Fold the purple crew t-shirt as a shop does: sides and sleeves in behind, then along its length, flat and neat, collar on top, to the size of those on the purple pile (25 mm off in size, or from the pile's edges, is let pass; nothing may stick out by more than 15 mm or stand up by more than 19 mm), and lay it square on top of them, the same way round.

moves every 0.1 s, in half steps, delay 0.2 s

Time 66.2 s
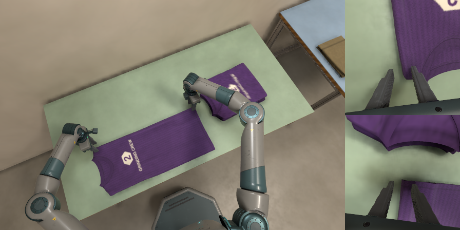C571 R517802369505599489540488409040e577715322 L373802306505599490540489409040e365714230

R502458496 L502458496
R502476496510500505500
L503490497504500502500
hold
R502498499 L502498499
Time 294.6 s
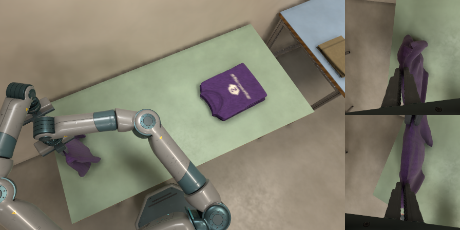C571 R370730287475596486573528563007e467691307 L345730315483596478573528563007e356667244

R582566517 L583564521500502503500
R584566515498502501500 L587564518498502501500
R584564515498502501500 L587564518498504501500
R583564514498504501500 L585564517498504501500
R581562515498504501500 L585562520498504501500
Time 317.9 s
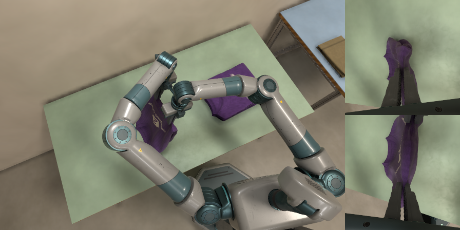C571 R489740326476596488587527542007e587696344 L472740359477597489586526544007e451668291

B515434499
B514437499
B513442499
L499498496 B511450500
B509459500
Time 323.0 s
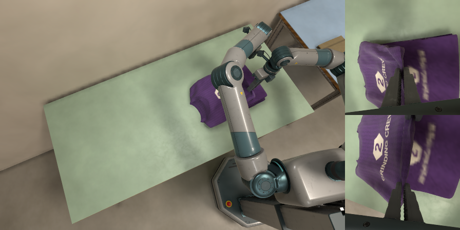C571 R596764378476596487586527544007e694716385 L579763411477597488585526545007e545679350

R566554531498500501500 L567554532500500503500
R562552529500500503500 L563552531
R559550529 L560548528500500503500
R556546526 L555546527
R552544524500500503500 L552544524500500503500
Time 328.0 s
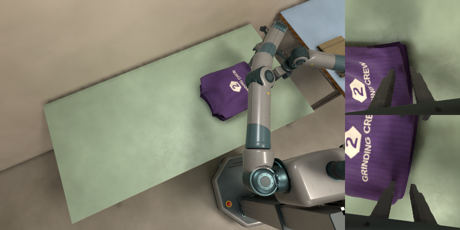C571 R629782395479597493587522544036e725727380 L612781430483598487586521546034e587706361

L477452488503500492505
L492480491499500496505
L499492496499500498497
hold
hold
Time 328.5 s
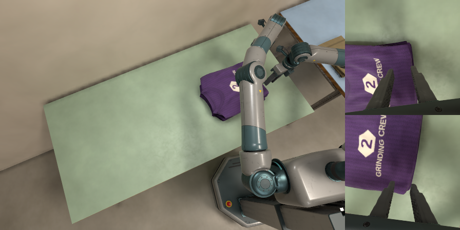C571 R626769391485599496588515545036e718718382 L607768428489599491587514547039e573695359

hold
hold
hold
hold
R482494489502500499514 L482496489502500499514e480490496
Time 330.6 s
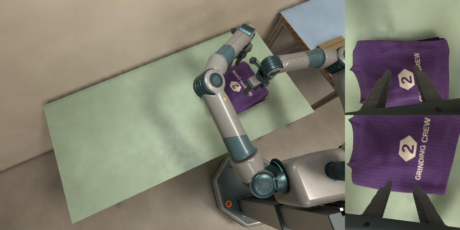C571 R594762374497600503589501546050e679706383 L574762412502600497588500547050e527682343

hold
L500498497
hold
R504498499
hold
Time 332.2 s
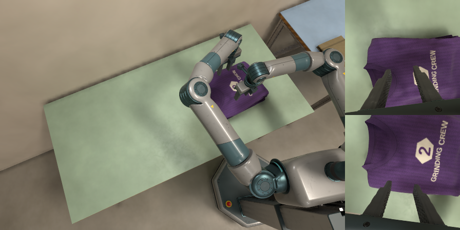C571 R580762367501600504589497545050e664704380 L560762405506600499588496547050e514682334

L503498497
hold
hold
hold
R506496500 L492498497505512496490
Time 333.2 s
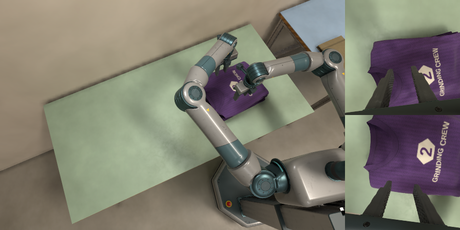C571 R580762367500600504589498545050e663704379 L556762404509600503593491537040e508683330

R508494506 L467502492518538487500
R509494508 L467500492517538486500
R508492509 L465500490517540486500
R508492509 L465502490520540486500
R508492509 L465502490520540486500
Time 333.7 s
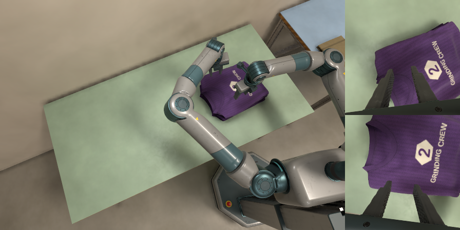C571 R581761368500600504589498546050e663704380 L549762403519598511597480510040e497689321

R508492509497500500500 L464502489521540487500
R508492509 L464502489522538489500
R508492509 L462504490525538489500
R509492511 L461506488526538491500
R509492511 L461506488528538492500
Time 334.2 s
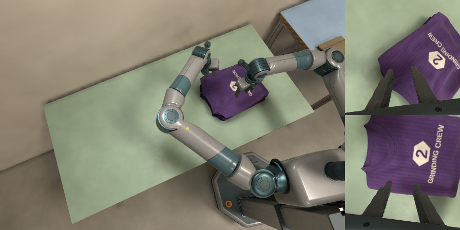C571 R582760370500600503589498545050e665704380 L543763401530594516595472484040e488696312

R509490511 L461506488529538494500
R510490512 L461508488529536494500e471536457
R510490512 L461510488529536491500e472536455
R512490514 L461510488529538491500
R509492513498500501500 L461510488529538491500
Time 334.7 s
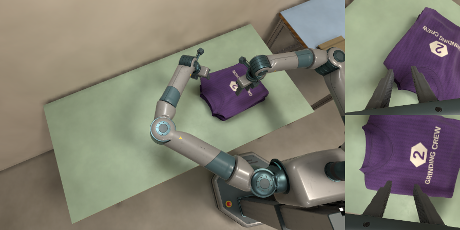C571 R583759372501600503589498546050e666703380 L535765400540588524585473456040e481704302

R509490513 L463512487530538492500
R510490515 L464512489530538492500
R512490514 L468512488530538492500
R510490512 L471512491530538492500
R510490512 L474514491532536494500
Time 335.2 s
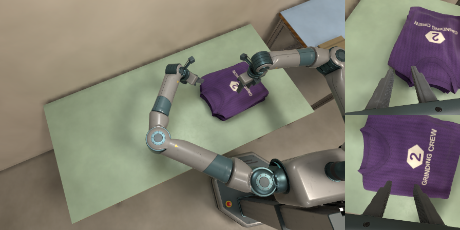C571 R585757376500600502589499546050e668703381 L526767397553580529568481429040e476711294

R510490512 L475514492533534496500
R510490512498500501500 L476516494537532497500
R510490512 L478516495538530499500
R509490513 L480516496537526497500
R508492509 L486510496527520498500
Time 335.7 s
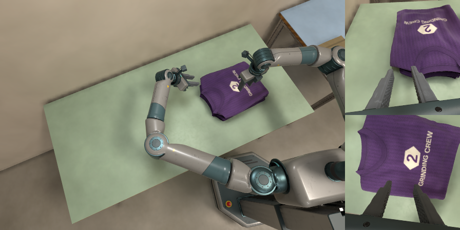C571 R586756378500600502589499546050e670702381 L521770396562572531550494414040e474718290

hold
hold
hold
L503498497501500502500
hold
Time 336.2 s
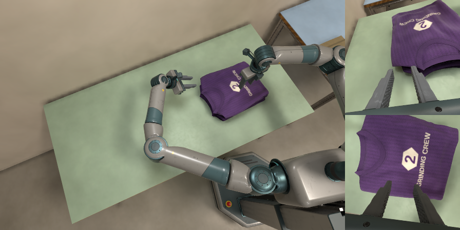C571 R587755380500600501589500546050e671702381 L518773396567565535539509408040e473723287

hold
R504496502 L496504498511508501500
R506494508 L490510498523516499500
R509492511 L486518496533524498500
R509492511 L483518496537526497500
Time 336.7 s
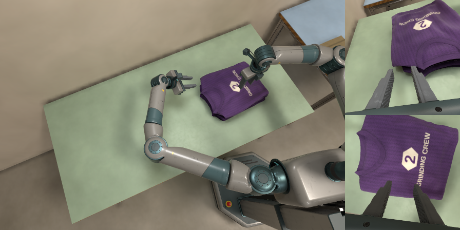C571 R587754380500600501589500546050e671702381 L518773396567565535538510408040e473723287

R509492511 L486520496538528499500
R509492511498500501500 L488518495538528499500
R509492511 L490518495538528499500
R509492511 L490518495538528499500
R508492509 L492518497540524500500e508532512
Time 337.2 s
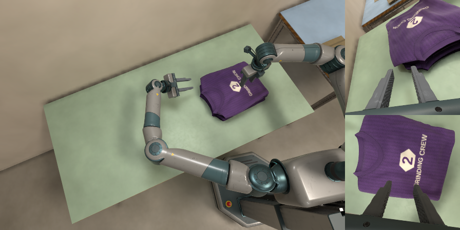C571 R588753383499600501589500546050e672701381 L515777395575555537521534408040e473729286

R508492509 L493518498541522502500e508530512
R508492509 L495518497541520505500e506530508
R509492508 L495518497541520505500e508530509
R508492506 L495518497541520505500
R508494506 L495518497541518505500
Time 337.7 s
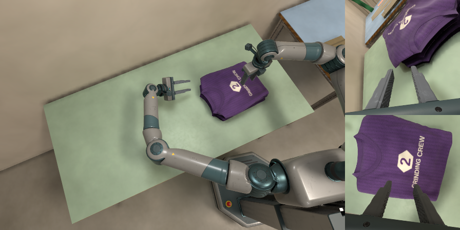C571 R589752385499600501589501546050e673701382 L513781395580547538508555417040e474735286

R505494506499500498500 L495516497541518505500
R505494506 L496516495541518505500
R504494505 L497516497541518505500
R505496503498500501500 L500514497538518504500
L502510499527512504500
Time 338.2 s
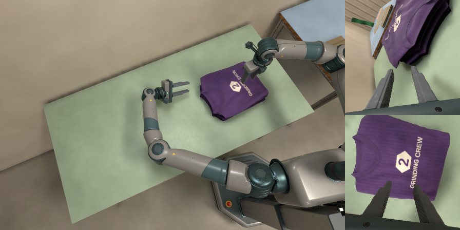C571 R590751387500600500589500546050e674700381 L511785394584538539495577436040e476740287

R506498500
hold
L503498497
hold
hold
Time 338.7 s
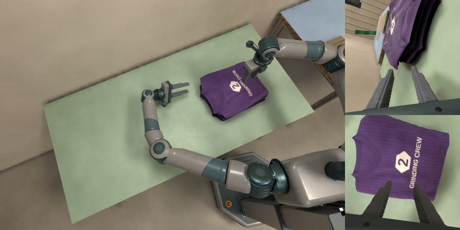C571 R590751387499600499589501546050e674701382 L511787394586534539490585449040e477744288

hold
hold
L504496499500502500500
hold
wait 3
L511498504503500500500
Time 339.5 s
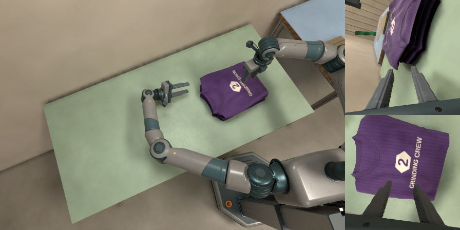C571 R590751387499600499589501546050e674701382 L511787394586534538489585449040e477745289

L518500509504500499500
L529502515506500498500
L535504520507502496500
L541504523509502495500
L548504525510502494500
L550504525510502494500
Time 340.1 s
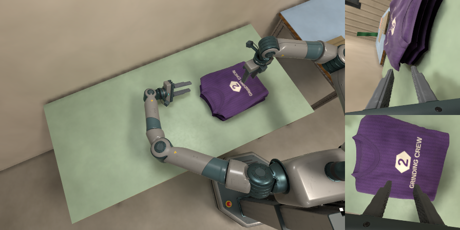C571 R590751387499600499589501546050e674701382 L515787397587531539490587451040e478746290

L552502524510502494500e518520527
L551502522509502495500
L549500521507500496500
L543500516506500498500
L534500513504500499500
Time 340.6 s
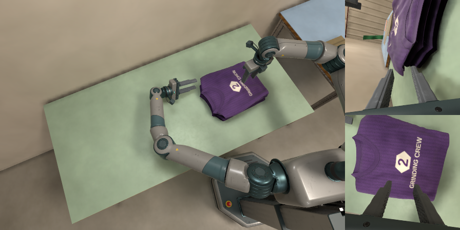C571 R590751387499600499589501546050e674700382 L523789402588526539493590457040e481750294

L522498507
L514498504
hold
hold
hold
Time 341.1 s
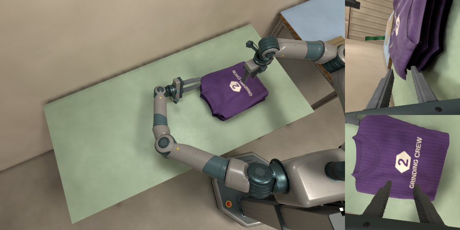C571 R590751387499600499589501546050e674700382 L529789404589524540494591459040e482752296

L508496501
L514496504
L519496507
L523494509
L525494510
L525492510
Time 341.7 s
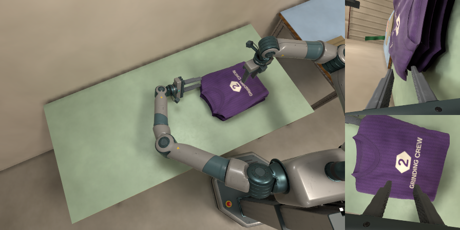C571 R590751387499600499589501546050e674700382 L531789405589524540494591459040e483752296

L523488509
L522482507500500497500
L522476507499500496500
L519474507498498494500
L516474507498498494500
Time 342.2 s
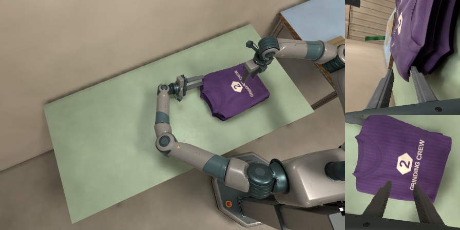C571 R590751387499600499589501546050e674700382 L535787407589523539494591459040e483752298

L514476507
L511478507
L512480505500500497500
hold
hold
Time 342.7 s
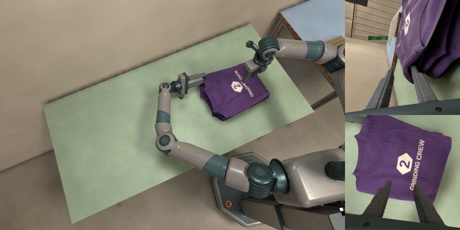C571 R590751387499600499589501546050e674700382 L538783409589521540497591458040e484752299

hold
L502496499
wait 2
R502498499500500500460 L506494500
R502498499500500500460 L508492503499502498500
R502498499500500500470 L514488507
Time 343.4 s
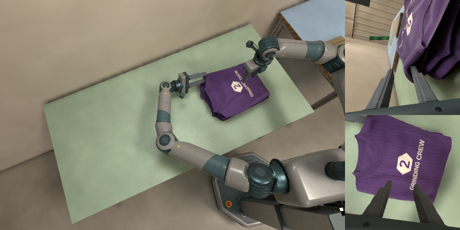C571 R590751387499600499589501546050e674700382 L538782410589520540498591458040e484751299

L515488508497504497500
L518488511
L518490511497504497500
L519492513
L522492513496504498500
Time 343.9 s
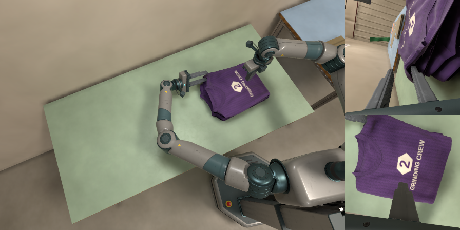C571 R590751387499600499589501546000e674700382 L540781411590520538498591458040e485751301

L520494514496504498500
L519494513496504498500
L518494511
R503498497 L516496510499504498500e516496525
L512496505
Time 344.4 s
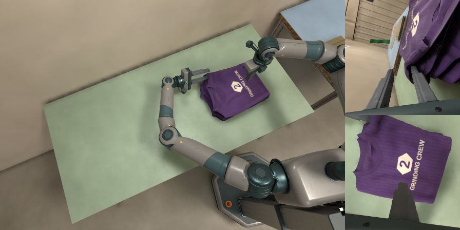C571 R590751387499600499589501546000e674700382 L543780414592519535499589455040e488752306

hold
hold
hold
hold
hold
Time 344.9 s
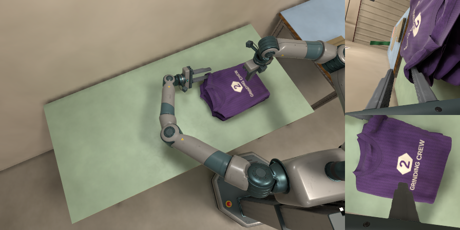C571 R590751387499600499589501546000e674700382 L545779415592518534499589455040e489751309

hold
R504498499
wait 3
R503498497 L502500496500500500493
L503504495500500500486
L502506493
L502508493500500500493
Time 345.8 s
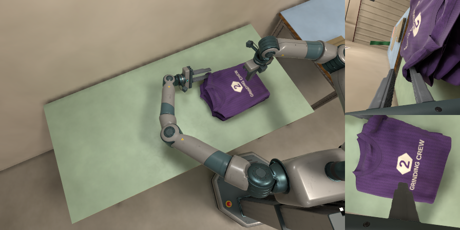C571 R591751387499600499589501546000e674700382 L545780415592518534499589455026e489751309

L502508493
L502508493500500500493
L502506493
L502506493500500500494
L502506493
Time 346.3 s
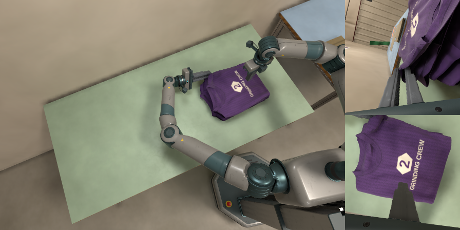C571 R591751387499600499589501546000e674700382 L545782414592518534499589455012e489752308

L503506495500500500495
L503506495
L503504495
hold
hold
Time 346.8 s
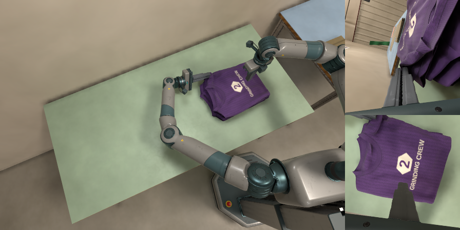C571 R591751387499600499589501546000e674700382 L545783414592518534499589454002e489753308

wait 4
L503502497503500503500
L503506497505500506500
L502510499508502506500
L502512499508502506500
L503514500510502505500
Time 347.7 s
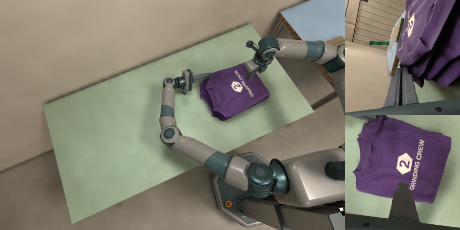C571 R591751387499600499589501546000e674700382 L545784413592519534498589455002e489753307

L504516499510502505500
L503518497
L503518495507502505500
L503516492
L508510488
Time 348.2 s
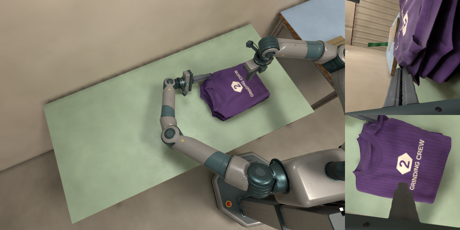C571 R591751387499600499589501546000e674700382 L545787413592520534494592461002e490755308

L510504484e501516492
L511500482e500518487
L512500480e500516487
L512500480
L513500481
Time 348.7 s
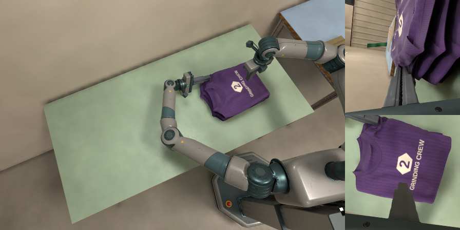C571 R591751387499600499589501546000e674700382 L546789412592521534493592463002e489757306

L511502482
hold
hold
hold
hold
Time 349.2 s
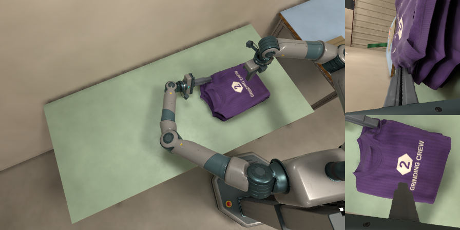C571 R591751387499600499589501546000e674700382 L547789409592520534493593463002e488758303

L505494493
L505482493497500505500
L505470493494500508500
L503458495493500511500
L502452493492500512500
L501448492490500513500
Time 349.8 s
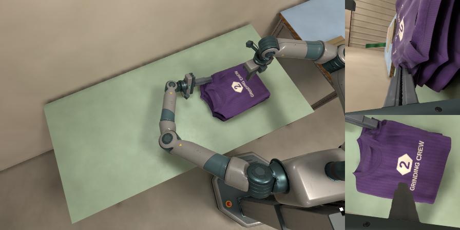C571 R590751387499600499589501546000e674700382 L547787409591523534491592461002e487756302

L500446487492498515500
L503446485490498516500
L502446480491498518500
L505446478490500519500
L503450476491500521500e483442496
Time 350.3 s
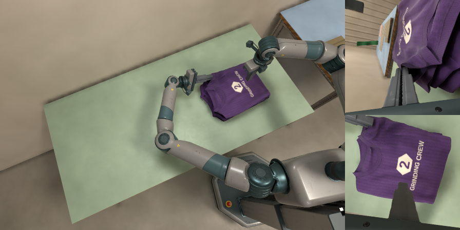C571 R591751387499600499589501546000e674700382 L547777407588533533483588456002e483747300

L503454476491500521500e485442495
L503460476491500518500
L503464476493500516500
hold
hold
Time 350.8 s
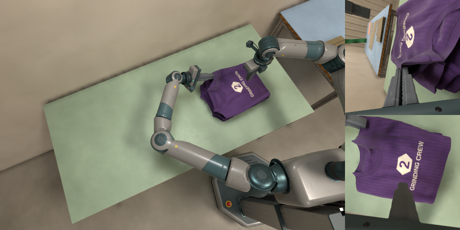C571 R591751387499600499589501546000e674700382 L548769403583546531473582450002e479736298

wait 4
L503496497
hold
hold
hold
L506488495498502504500
L511478491497506505500
